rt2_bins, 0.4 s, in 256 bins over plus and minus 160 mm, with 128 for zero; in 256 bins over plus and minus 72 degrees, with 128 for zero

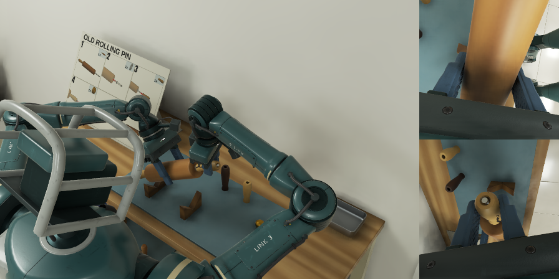R 442 -65 1111, 25 8 -97, -97 -3 -25, 25. L 463 59 1008, -9 -57 -82, -99 15 0, 54. Base. Camera -371 -533 1957, 67 39 -63, 50 -87 -1

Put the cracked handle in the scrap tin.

0 128 125 130 128 128 128 255 128 128 128 128 128 128 154 128 128 128
